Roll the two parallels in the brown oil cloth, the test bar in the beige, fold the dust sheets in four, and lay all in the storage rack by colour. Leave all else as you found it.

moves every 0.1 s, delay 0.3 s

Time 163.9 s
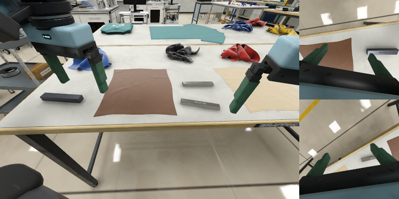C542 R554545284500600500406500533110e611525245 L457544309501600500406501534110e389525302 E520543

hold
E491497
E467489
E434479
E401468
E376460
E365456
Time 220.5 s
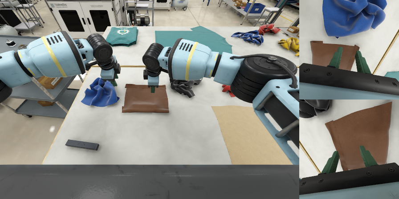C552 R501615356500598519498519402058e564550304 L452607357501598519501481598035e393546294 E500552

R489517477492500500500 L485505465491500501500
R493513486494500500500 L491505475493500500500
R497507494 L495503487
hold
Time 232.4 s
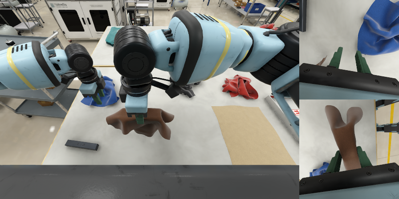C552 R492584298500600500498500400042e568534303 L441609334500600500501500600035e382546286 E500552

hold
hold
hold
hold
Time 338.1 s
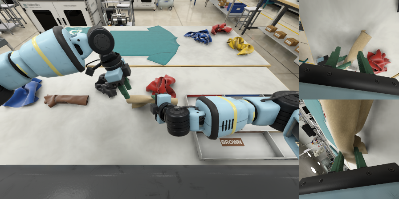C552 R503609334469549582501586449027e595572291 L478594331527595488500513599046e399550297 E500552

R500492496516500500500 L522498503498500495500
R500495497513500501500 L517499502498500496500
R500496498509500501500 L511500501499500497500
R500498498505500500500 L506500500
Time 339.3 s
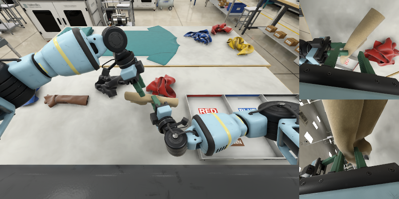C552 R502605331469517594501598482027e594578289 L492593333538591483500518598050e407553299 E500552

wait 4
R500499500501498501500 L501501500500500499505
R500498500501494502500 L502503499500500497507
R500498500501490502500 L504505499500499495500
R499498499501488502500 L505507498500499493500
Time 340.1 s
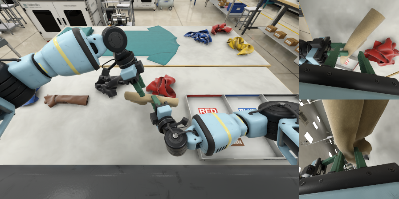C552 R502605332469517593501598482027e594578289 L492593333538591483500518598051e407553299 E500552

R499499498501490502500 L506510498500500494500
R499499499500494502500 L507513498500500497500e499507498
R499498499 L509514498e503505500
R500498500501499501500 L509514498e504506500
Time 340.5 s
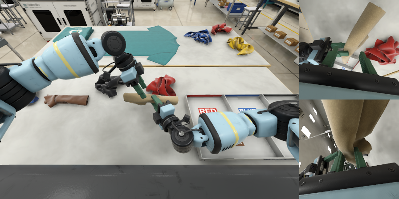C552 R502605332456516588501599483027e601574287 L493596332545588484501518598057e405557298 E500552

L507513497e503506500
Re499497502 L505511497
L504509497
L504507498
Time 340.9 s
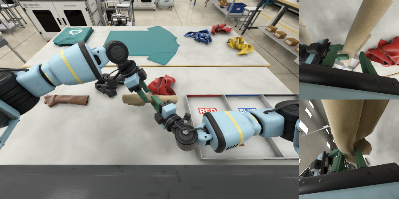C552 R502605331452515586500599483027e602574287 L497602331547587484501518598057e407559298 E500552

L503506498
hold
L500501499
hold
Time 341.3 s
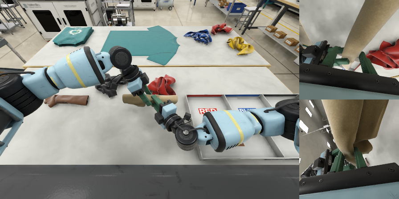C552 R502605331452515586500599483027e602573287 L499606330547587484501518598057e408561298 E500552

hold
hold
hold
L500499500500500499503
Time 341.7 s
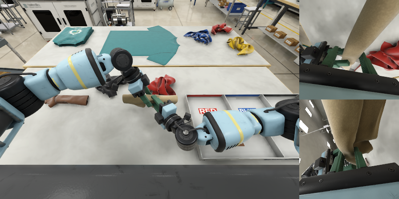C552 R502605331452515586500599483027e602573287 L499606330547587484501518598057e408561298 E500552

L500499501500500499490
L500500502
L500501502500500500489
L500501502
L500500501
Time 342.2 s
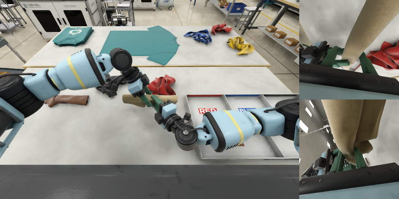C552 R502605331452515586500599483027e602573287 L499606330547587484501518598047e408562298 E500552

hold
L500499500501500500493
hold
hold
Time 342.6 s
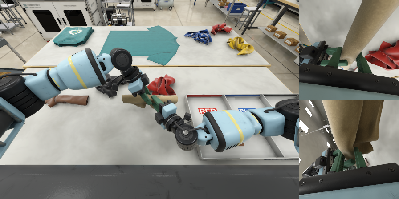C552 R502605331452515586500599483027e602573287 L499607331547587484501518598039e408562298 E500552

hold
L500500500500500500494
hold
L500500499
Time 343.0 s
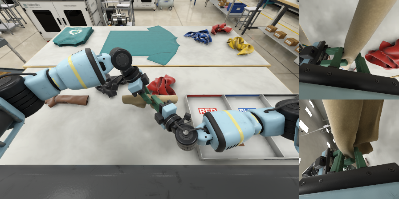C552 R502605331452515586500599483027e602573287 L499606331547587484501517599033e408562298 E500552

L500500499500500500493
hold
hold
L501500499499500500495
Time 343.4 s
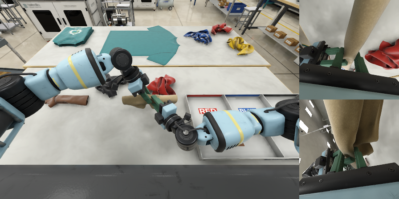C552 R502605331452515586500599483027e602573287 L499606331547587485501517599025e408562298 E500552

hold
L500500499500500500500
hold
hold
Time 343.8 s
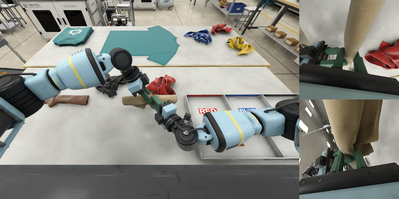C552 R502605331452515586500599483027e602573287 L499607331547587484501518598023e408562298 E500552

hold
L500500499500500500490
hold
hold
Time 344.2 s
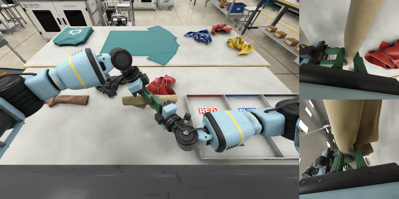C552 R502605331452515586500599483027e602573287 L499607331547587484500517598023e408562298 E500552

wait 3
R499499500500500500519
hold
R500500500
hold
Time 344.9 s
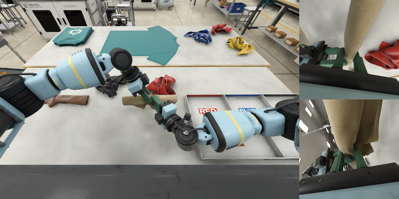C552 R502605331452515586500599483027e602573287 L499607331547587485500517598023e408562298 E500552

hold
hold
hold
hold
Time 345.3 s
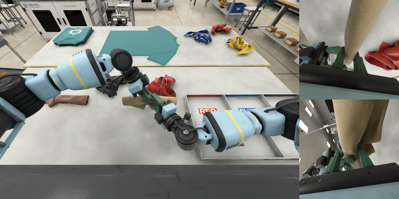C552 R502605331452515586500599483046e602573287 L499607331547587484500518598023e408562298 E500552

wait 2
R502500496 L500498500
R506500492
R509500487
R512500485500501500504
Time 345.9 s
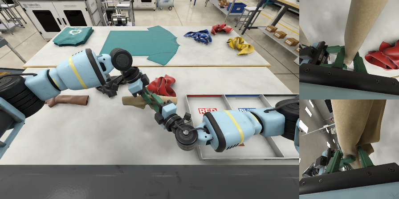C552 R502605331452515586500599483046e602573287 L499607331547587484500517598023e408562298 E500552

R512499489495501500500 L500498501504500500500
R511498494490500500500 L500498501509500500500
R511496497487500500500 L500498501512500499500
R511495498484500500500e513475499 L499499501513500499500
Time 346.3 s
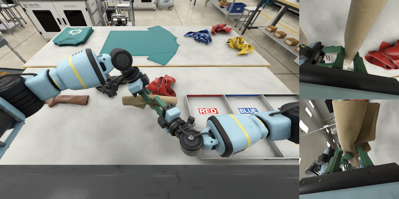C552 R506605326452516586500598482050e607573284 L499607331547587485500517599023e407562298 E500552

R510493497483500500500e512472500 L500499500514501500500
R509491497484500500505e511472500 L500499500514501500500
R506493497484500500500 L500499500514500500500
R503493498484500500500 L499498500514500500500
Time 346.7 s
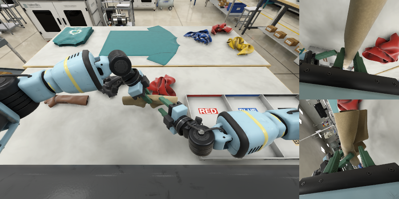C552 R511603325452534581500592462050e612564283 L499607332547588502500498600023e403561297 E500552

R501494499483500499500 L499497500515500499500
R499494501483500499500 L500498501516500499500
R499494503484500500500 L500498501516500500500
R500494504484500500500 L501498500516500500500e495501497
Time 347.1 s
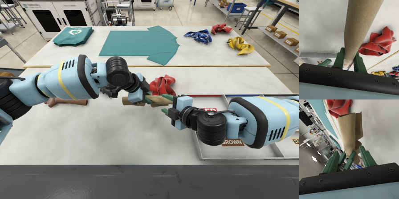C552 R513601323452550572500582443055e615555283 L499607332547586518501479598023e401561296 E500552

R501494505483500499500 L500498499516500500500
R500495505483500499500 L500498499516501500500
R499497505483500499500e494477504 L499498500516501500500
R499498506484501500500e491480505 L499497501516500500500
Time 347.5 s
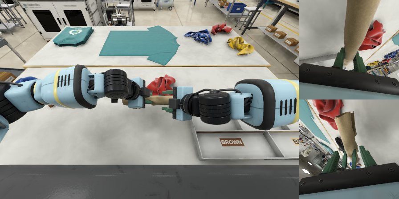C552 R513598325453568556500563423055e614542285 L499607332547578541500453588023e397563293 E500552

R499498506484501500500 L499498501516500500500
R499499505484500499500 L500498501516500500500
R498499504484500500500 L500497500516500500500
R498501504485500500505 L500497500516500500500
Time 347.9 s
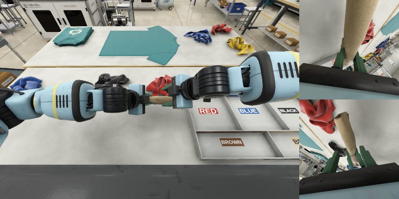C552 R513596327453580538500543410055e611534287 L499606332547566559501433574023e396568291 E500552

R497501504485500500500 L500498501517500500500
R496500504485500500497 L501497501517500500500
R495500504485500500500 L500498500516500500500
R494501504485500500500 L499497500516500500500e500512492
